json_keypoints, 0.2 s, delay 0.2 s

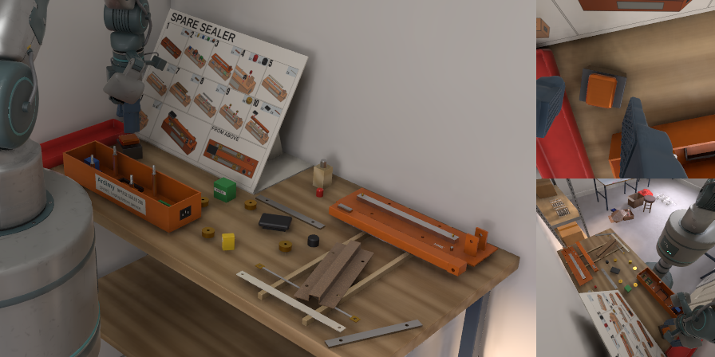R 493 363 84, 0 0 -100, -35 -94 0, 59. Base. Camera -418 -1144 895, 58 67 -47, 77 -64 4
{"arm": {"points": [493.1, 362.6, 204.3, 507.1, 399.3, 84.3, 479.2, 325.8, 84.3]}, "base": [0.0, 0.0, 0.000]}

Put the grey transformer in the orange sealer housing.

{"arm": {"points": [495.1, 363.8, 185.1, 506.5, 403.3, 65.0, 483.4, 324.0, 65.2]}}
